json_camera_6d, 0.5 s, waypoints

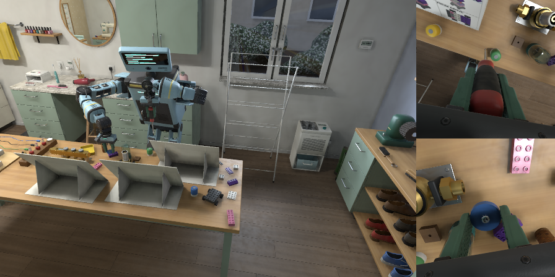R -657 81 1664, -3 85 52, -99 -8 6, 39. L -361 -149 1590, -3 85 52, -100 -4 1, 29. Base. Camera 1057, 3 -86 -52
{"right": {"position": [-0.657, 0.081, 1.664], "rotation": [-0.095, 0.515, -0.852, -0.995, -0.077, 0.064], "gripper": 0.039}, "left": {"position": [-0.361, -0.149, 1.590], "rotation": [-0.025, 0.521, -0.853, -0.999, -0.037, 0.008], "gripper": 0.029}, "base": [0.000, 0.000, 0.000]}

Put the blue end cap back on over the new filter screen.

{"right": {"position": [-0.603, 0.043, 1.614], "rotation": [0.155, 0.517, -0.842, -0.988, 0.056, -0.147], "gripper": 0.034}, "left": {"position": [-0.361, -0.149, 1.590], "rotation": [-0.026, 0.521, -0.853, -0.999, -0.037, 0.007], "gripper": 0.000}, "base": [0.000, 0.000, 0.000]}
